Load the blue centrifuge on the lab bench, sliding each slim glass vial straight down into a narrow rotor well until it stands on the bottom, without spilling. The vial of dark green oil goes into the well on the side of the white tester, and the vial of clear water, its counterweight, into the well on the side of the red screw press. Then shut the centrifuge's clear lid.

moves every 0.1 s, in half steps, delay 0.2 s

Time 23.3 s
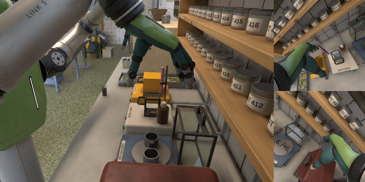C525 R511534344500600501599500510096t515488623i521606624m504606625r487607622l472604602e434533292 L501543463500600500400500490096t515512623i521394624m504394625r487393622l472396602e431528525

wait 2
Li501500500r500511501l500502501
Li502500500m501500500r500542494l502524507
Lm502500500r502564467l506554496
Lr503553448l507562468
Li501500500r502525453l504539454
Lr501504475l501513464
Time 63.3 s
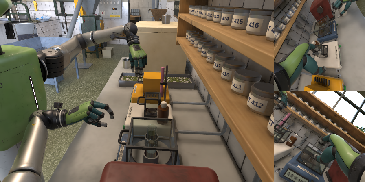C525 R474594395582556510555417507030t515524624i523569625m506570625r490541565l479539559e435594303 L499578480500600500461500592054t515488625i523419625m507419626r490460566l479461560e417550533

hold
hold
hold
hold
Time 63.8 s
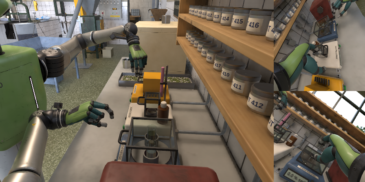C525 R474594395582556510555417507030t515524624i523569625m506570625r490540566l479539560e435594303 L499578480500600500461500592054t515488625i523419625m507419626r490460566l479461560e417550533

done
